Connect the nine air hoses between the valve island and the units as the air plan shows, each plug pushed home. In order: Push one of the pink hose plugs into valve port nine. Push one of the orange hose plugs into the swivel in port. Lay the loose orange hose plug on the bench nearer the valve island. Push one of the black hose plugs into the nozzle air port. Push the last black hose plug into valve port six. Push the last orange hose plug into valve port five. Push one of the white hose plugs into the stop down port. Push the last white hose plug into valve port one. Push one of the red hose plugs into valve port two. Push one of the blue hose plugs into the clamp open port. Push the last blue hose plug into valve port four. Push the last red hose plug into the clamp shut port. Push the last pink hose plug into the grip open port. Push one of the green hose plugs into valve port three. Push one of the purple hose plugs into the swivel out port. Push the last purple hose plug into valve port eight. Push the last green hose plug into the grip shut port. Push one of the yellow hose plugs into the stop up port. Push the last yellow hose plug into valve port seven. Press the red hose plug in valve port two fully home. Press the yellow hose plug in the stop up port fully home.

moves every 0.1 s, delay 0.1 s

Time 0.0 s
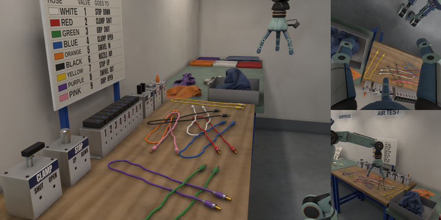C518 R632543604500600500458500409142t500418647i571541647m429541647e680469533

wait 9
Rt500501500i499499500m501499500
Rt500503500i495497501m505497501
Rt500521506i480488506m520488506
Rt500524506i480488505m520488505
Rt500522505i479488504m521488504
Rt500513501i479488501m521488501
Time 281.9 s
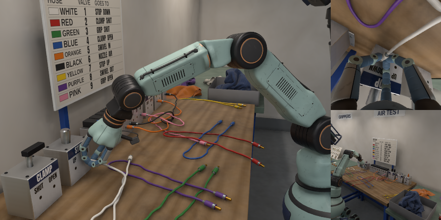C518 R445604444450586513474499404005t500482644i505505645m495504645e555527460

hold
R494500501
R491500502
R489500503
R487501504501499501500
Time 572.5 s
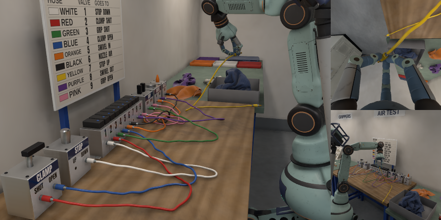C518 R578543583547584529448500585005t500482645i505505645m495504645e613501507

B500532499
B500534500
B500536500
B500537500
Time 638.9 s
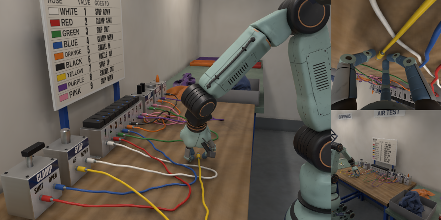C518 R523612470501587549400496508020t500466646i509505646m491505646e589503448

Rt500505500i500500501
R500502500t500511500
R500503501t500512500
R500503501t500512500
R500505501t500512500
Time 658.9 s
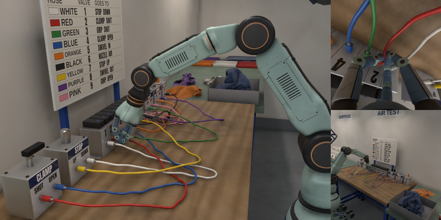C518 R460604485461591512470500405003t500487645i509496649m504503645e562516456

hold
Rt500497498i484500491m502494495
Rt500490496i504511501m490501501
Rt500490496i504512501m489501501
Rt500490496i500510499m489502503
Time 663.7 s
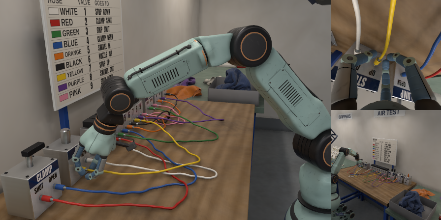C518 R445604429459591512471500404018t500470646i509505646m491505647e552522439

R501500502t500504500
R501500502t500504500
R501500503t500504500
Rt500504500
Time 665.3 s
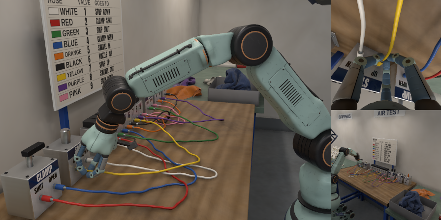C518 R446604430459591512471500404006t500487648i508506647m492507647e552521439

R497500501m510492494
R492500502t500506497i493496497m506495497
R488500504i493496497m506495497
R486501505500500500500t500509497i491494495m507493496
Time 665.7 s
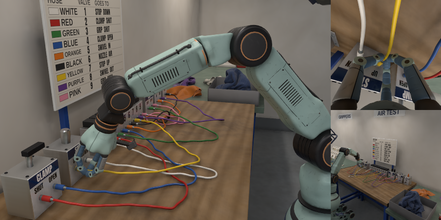C518 R445604430460591512471500404002t500487646i507504646m496505645e551523439

R486501505t500509496
R486500504t500510496i488495493m506493496
R486501504i486495493m505493496
Rt500511495i485495492
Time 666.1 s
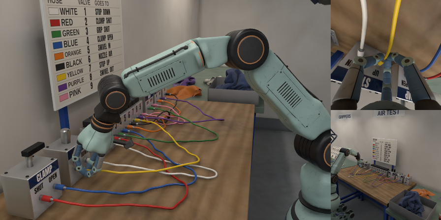C518 R444604431461591512471500404004t500486647i511502647m501505644e549524439

R489501503t500510495i485496492
R495501501t500510496i486496493m503493497
R499501499
Rt500510496i485496493m504492496
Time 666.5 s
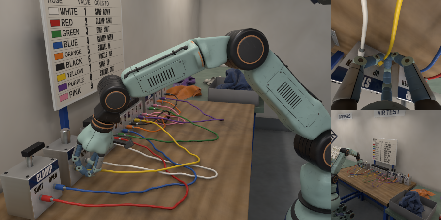C518 R444604431460591512471500404003t500487647i510502647m500505644e550523439

Rm504493496
Rt500509496i487496494m503493497
Rt500508496i487497494m502494497
Rt500485500i500504500m491500503
Rt500490497
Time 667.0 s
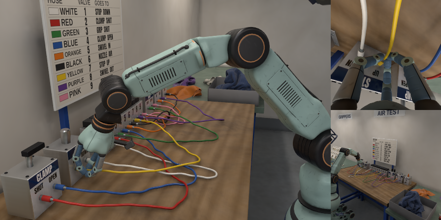C518 R444604431460591512471500404003t500486647i510502647m500505644e550523439

Rt500489497m492500503
R499500501t500485498i499502499m489499503
Rt500488502m487498503
Rt500493503m487496503
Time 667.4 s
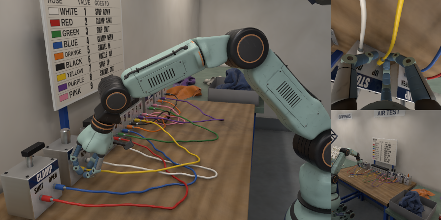C518 R443605431460591512471500404022t500467645i510505647m489506647e550523439

Rt500500502m491495501
Rm498493499
Rm505493497
hold
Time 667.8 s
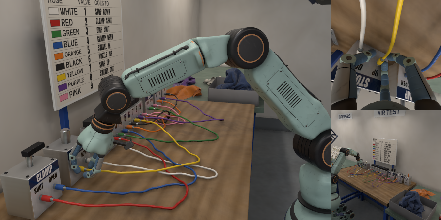C518 R443605431460591512472500404025t500466647i510505646m484505649e550523439

hold
hold
R501492499t500508500i508505500m497502498
R502482497t500499500i519512500m482515497
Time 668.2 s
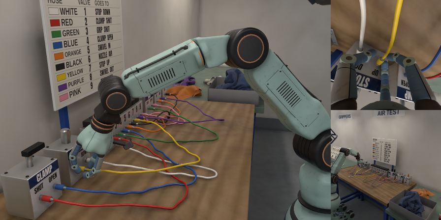C518 R443603431460591512471500404023t500468647i511506646m486504647e550523439

R507468492t500498500i518511500m480517497
R512457488m487511500
R521452486m496503501
R529454486
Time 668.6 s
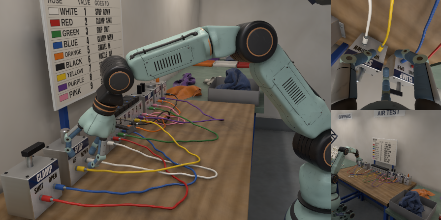C518 R449586426459591512471500404052t500466647i528517646m469518646e558517439

R536457487
R539461488m501499500
R538467490
R534472492
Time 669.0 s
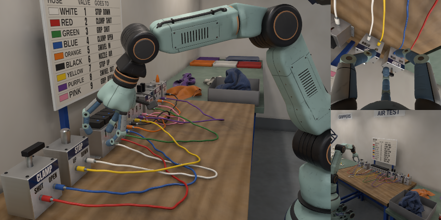C518 R463571422459590512471500404052t500466647i529517646m470518647e569510440

R523479495
R513487497
R505495499
R501498500
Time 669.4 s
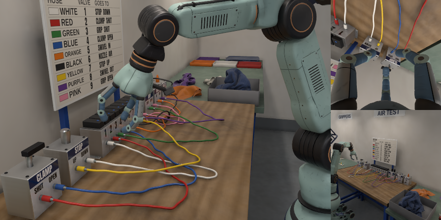C518 R472563420459591512471500404052t500466647i529517646m471517647e578506442

hold
hold
hold
hold
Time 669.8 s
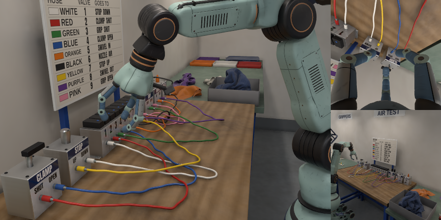C518 R472563420460591512471500404052t500466647i529517646m471517647e578506442

hold
hold
hold
hold
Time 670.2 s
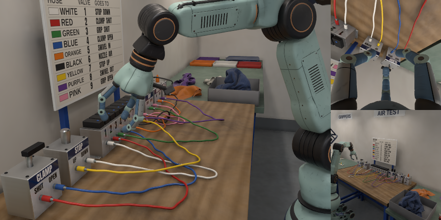C518 R472563420460591512471500404052t500466647i529517646m471517647e578506442

hold
hold
hold
hold
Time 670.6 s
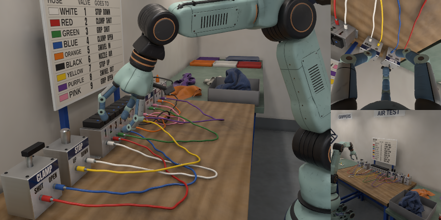C518 R472563420460591512471500404052t500466647i529517646m471517647e578506442

done
